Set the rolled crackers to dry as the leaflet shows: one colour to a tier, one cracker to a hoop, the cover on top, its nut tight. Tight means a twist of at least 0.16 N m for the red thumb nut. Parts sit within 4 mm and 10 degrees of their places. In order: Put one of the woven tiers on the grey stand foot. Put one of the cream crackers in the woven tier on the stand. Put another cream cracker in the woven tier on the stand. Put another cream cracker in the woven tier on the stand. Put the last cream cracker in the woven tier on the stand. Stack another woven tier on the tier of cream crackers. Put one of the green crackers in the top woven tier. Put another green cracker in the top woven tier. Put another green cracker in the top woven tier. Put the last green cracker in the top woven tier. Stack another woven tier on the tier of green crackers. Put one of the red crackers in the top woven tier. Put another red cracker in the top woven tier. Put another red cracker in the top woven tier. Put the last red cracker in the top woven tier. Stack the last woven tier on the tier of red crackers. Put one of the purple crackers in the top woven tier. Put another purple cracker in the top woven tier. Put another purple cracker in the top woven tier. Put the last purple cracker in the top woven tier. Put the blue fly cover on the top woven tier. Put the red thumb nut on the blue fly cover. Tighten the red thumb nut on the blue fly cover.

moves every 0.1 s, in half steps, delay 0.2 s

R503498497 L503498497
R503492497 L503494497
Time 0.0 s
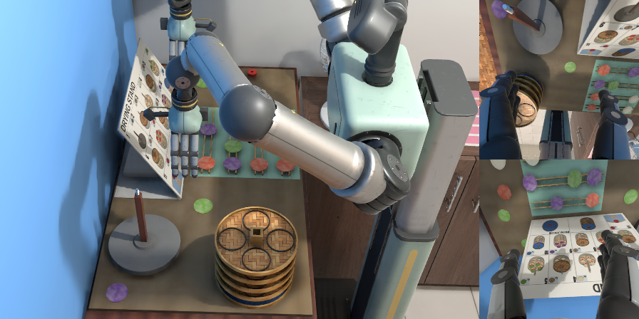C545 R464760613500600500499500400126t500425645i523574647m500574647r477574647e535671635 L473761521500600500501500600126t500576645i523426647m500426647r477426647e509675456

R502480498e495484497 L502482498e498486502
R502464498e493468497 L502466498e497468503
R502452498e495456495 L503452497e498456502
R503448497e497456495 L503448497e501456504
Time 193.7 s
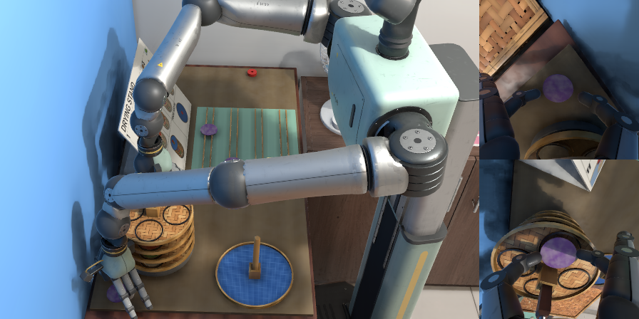C545 R453792513503600494591500541051t500464633i523592638m500533635r477592638e482695579 L431825463493599491429501571057t500538635i523399630m500464636r477399631e504721456

hold
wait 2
L508496500
hold
hold
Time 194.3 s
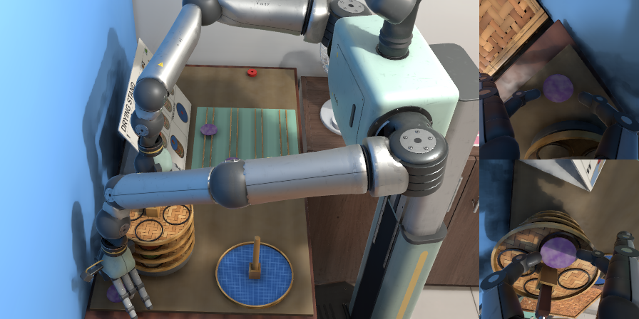C545 R453792513502600494591500541051t500464633i523592638m500533635r477592638e482695579 L431825463493599491429501571057t500538635i523399630m500464636r477399631e504721457

hold
R506500500 L508508498
R508500500500502500500 L510518498
R508500500 L508518498
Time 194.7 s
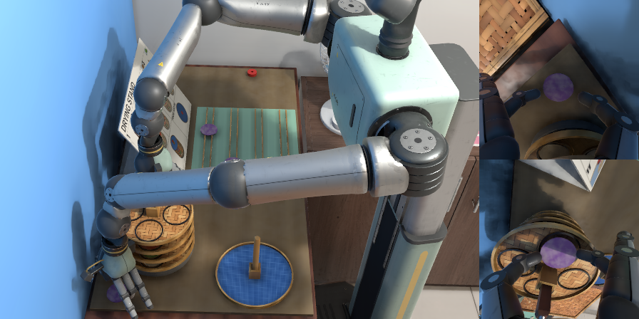C545 R453792513502600494591501541051t500464633i523592638m500533635r477592638e482695579 L431825463493599491429501571057t500538635i523399630m500464636r477399631e504720456

Rt500503499m500497499 L506510498
Rt500501500m500499500 L504504498
Rt500500501m500500501 L506504498t500498498i500499499m500502498r500498498
R502498500t500499501m500500501 L506506496t500498500m500503499
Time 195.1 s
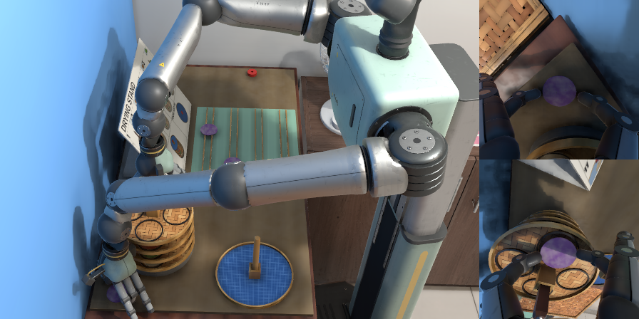C545 R454793513502600494592500540051t500464633i523592638m500533635r477592638e482695580 L431829462493599491429501571056t500538634i523399630m500464636r477399631e505723458

R502496498m500499500 L506508496t500497500i500501501m500505499r500501501
R502494498m500499500 L508508496t500496500i500504503m500505499r500504503
R502492502t500498504m500502504 Li500506504m500505499r500505504
R510484514 Li500506505m500504499r500506504
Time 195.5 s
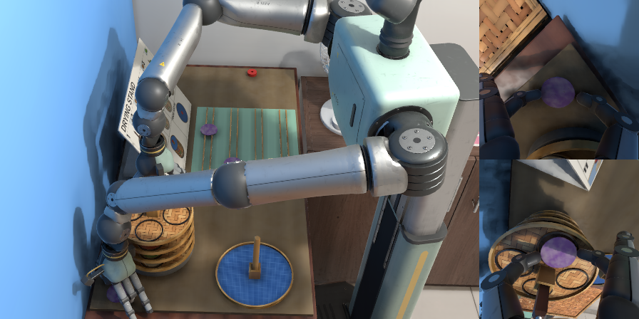C545 R454792513502600494592500540053t500463634i523592638m500534636r477592638e482695580 L431829462492599492429500571052t500536632i523400631m500466635r477400632e505725460

R523474525t500500501i500501499m500500501r500501499 Lt500498500i500507505m500503499r500507505
R537474541502508500500i500506495m500499498r500506495 Lt500498500i500507504m500502499
R549482555504518500500t500501498i500507494m500500498r500505496e512474556 L512502498t500498499i500504503r500507504
R562500570504530502500t500500498i500508493e516476562 L512490496500496498500i500505503m500502498r500507504
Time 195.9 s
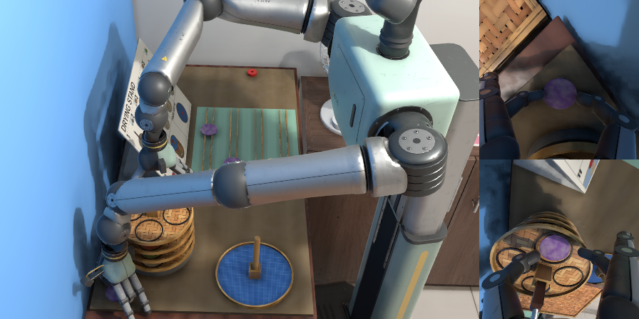C545 R456789516502600494592501540057t500461637i523592638m500536639r477591638e483693584 L431830462492599492429501571046t500534631i523406637m500470633r477405635e505725460

R570516580506538502500i500506495r500510491e518496570 L514472494502494498500t500497499i500505503r500507504
R572530588508542500500e518516572 L518448490504494498500i500502501m500503498r500507504
R566540588508542500500i500503498r500508493e518528566 L525426479506492496500i500502501r500505503
R564548582508542498500r500506495e518532558 L533406479508488496500i500502501r500505503
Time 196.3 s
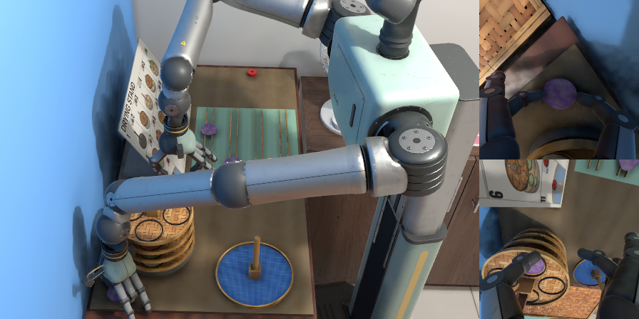C545 R468789530500600497598501520056t500462635i523600631m500536637r477594637e486689598 L432828462494599491428502569046t500534631i523414641m500470633r477411639e505723458

R564552580508542498500r500506495 L536392481510488494500
R562554578506542498500r500504496 L526384495510488494500
R558556576506542498500r500503497 L516388516510488492500i500502501
R556564583508544498500 L513398544510486492500
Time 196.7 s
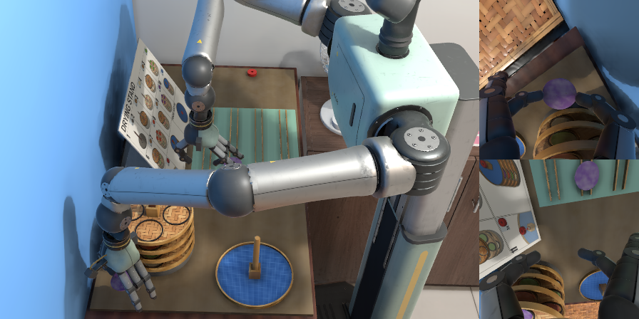C545 R482799549500600502599500488056t500462635i523603629m500536637r477600632e491696612 L437809458497600496423500564046t500533631i523416642m500470632r477417642e505706439

R554568583508542498500 L520416565510488492500e499456522
R548560571506536498500 L536448579508490494500t500498499e500464516
R544548559504528498500 L550476581506492496500e502468510
R533536541502518498500 L554506571
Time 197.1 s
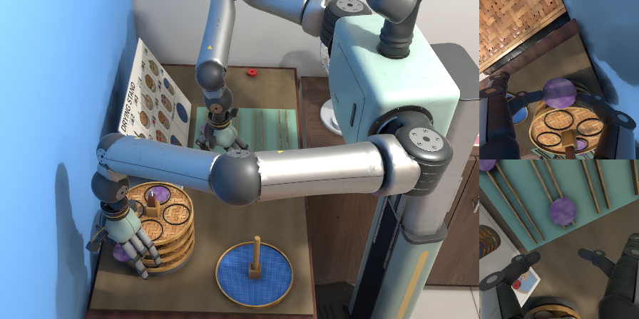C545 R494813566503600507591500457056t500462635i523603629m500536637r477602629e498705624 L440787466502600503417499556046t500533631i523417643m500470632r477417643e506694437

R521528525 L547528555
R508516510 L531538533
L514536514
L504518502
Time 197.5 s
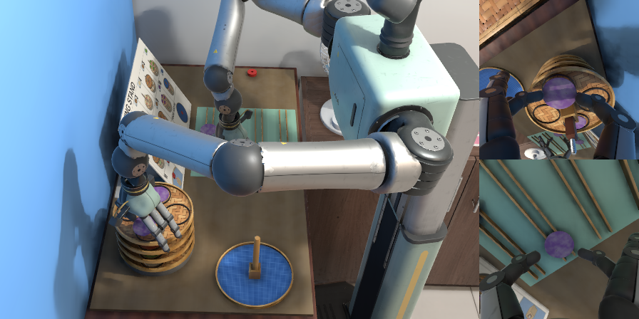C545 R501822576506600508583499445056t500462635i523603629m500536637r477603629e504710631 L450787482503600505415500553046t500533631i523417643m500470632r477418643e506691437

hold
L504498498
hold
hold
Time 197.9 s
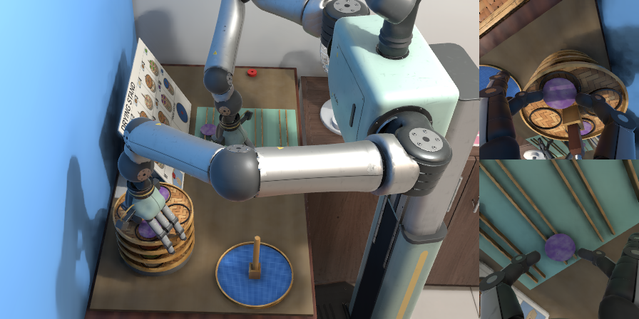C545 R501823576506600508584499445056t500462635i523603629m500536637r477603629e504710632 L452792484504600506415500553046t500533631i523417643m500470632r477418643e505694438

hold
L500498498
L500498498
L500498498
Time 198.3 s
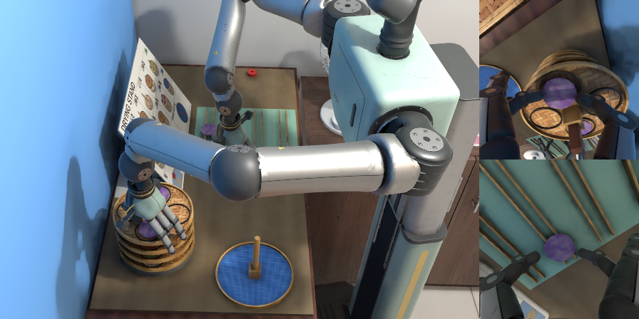C545 R501823577506600508584499445056t500462635i523603629m500536637r477603629e504710632 L452792484503600506415500553046t500533631i523417643m500470632r477418643e505694438

hold
hold
hold
R504512496 L502504496
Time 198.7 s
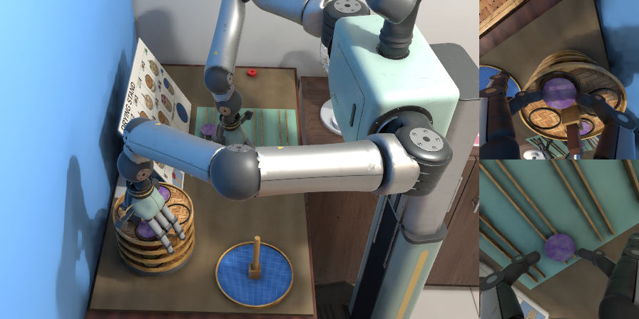C545 R501823576506600508584499445056t500462635i523603629m500536637r477603629e504710632 L451792484503600506415500553046t500533631i523417643m500470632r477418643e505694438

R502524494 L502506496
R502522496 L502506496
R502514500 Lm500503499
R504506500 L502500498t500499500m500501500
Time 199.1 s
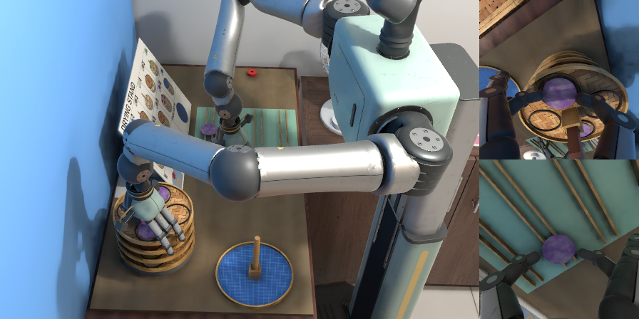C545 R501826576506600508584499445056t500462635i523603629m500536637r477603629e503712631 L451793484503600506415500553046t500533631i523417643m500470632r477418643e505694438

R504504500t500502498m500499498 Lt500500501m500500501
R502504500t500502499m500498499 L502496498t500501501m500499501
R502506500t500504499i500497502m500495499r500495504 L502494498
R502504500t500502497i500500499m500498497r500500501 L502492498t500504504i500492495m500496504r500492495
